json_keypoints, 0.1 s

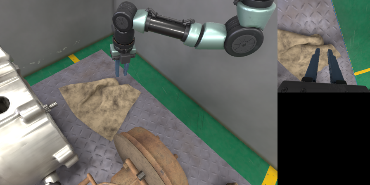R 276 -24 92, -1 0 -100, -96 -29 1, 21. Camera 283 386 600, -13 -53 -84, -99 0 15
{"arm": {"points": [277.0, -24.0, 212.2, 295.3, -17.7, 92.0, 256.3, -29.7, 92.4]}}

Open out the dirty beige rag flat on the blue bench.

{"arm": {"points": [275.6, -28.4, 196.1, 293.9, -19.9, 76.1, 257.1, -37.5, 76.2]}}
